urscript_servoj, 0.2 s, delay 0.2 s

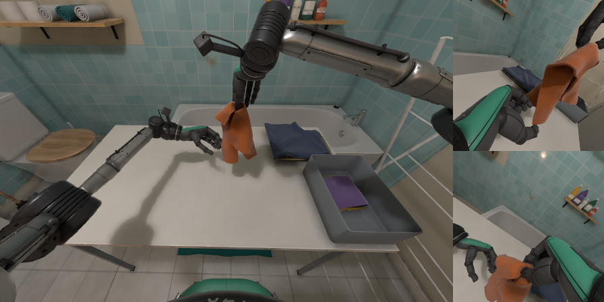R joints 99 34 -81 106 59 -83 73, 531 -32 349, 10 8 -99, 100 0 10, 0, tips 15 38 124, 21 52 126, 4 49 126, -12 47 122, -27 49 109. L joints 52 25 -43 57 115 -72 -11, 534 42 172, -56 -71 -43, -78 62 0, 37, tips 15 -21 124, 21 -73 126, 4 -73 125, -12 -74 122, -27 -76 109. Torso joints 315. Base. Head 0 41. Camera 110 0 574, 71 0 -70, 0 -100 0
servoj([1.7251, 0.5982, -1.4056, 1.8440, 1.0258, -1.4437, 1.2662]) # right
rq_move(255) # right
set_thumb([0.015, 0.038, 0.124]) # right
set_index([0.021, 0.052, 0.126]) # right
set_middle([0.004, 0.049, 0.126]) # right
set_ring([-0.012, 0.047, 0.122]) # right
set_little([-0.027, 0.049, 0.109]) # right
servoj([0.9027, 0.4305, -0.7465, 0.9957, 2.0056, -1.2632, -0.1909]) # left
rq_move(156) # left
set_thumb([0.015, -0.021, 0.124]) # left
set_index([0.021, -0.073, 0.126]) # left
set_middle([0.004, -0.073, 0.125]) # left
set_ring([-0.012, -0.074, 0.122]) # left
set_little([-0.027, -0.076, 0.109]) # left
set_torso([0.315])
set_base([0.000, 0.000, 0.0000])
set_head([-0.0013, 0.7213])

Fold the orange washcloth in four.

servoj([1.7249, 0.5982, -1.4050, 1.8431, 1.0272, -1.4436, 1.2657]) # right
set_thumb([0.022, 0.081, 0.099]) # right
set_index([0.018, 0.027, 0.112]) # right
set_middle([0.005, 0.035, 0.118]) # right
set_ring([-0.012, 0.047, 0.121]) # right
servoj([0.8746, 0.3933, -0.7635, 1.0183, 1.9815, -1.2410, -0.2031]) # left
rq_move(157) # left
set_index([0.021, -0.072, 0.126]) # left
set_middle([0.004, -0.073, 0.126]) # left
set_base([0.000, 0.000, 0.0003])
